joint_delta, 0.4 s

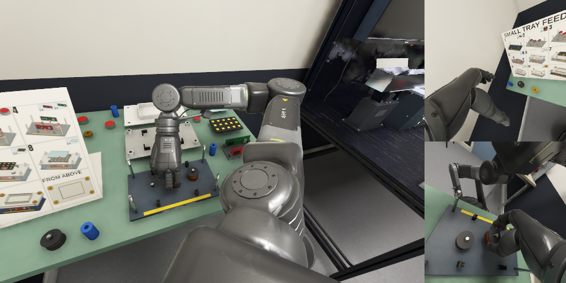R joints 69 92 -66 122 126 -86 -92, 261 -334 57, 0 0 -100, -49 87 0, 28, tips 15 24 124, 24 67 126, 6 67 125, -10 43 55, -22 42 51. L joints 119 36 -74 101 80 -99 63, 500 125 314, 0 0 -100, -100 0 0, 96, tips 15 12 123, 21 -106 124, 4 -106 125, -13 -107 122, -28 -104 102. Torso joints 215. Base. Head -67 40. Camera 84 -80 487, 22 -71 -67, -91 -39 11

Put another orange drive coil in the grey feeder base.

R485512485495507528464485t502516496i499491498m500493498r500500500l500500500 B500500500
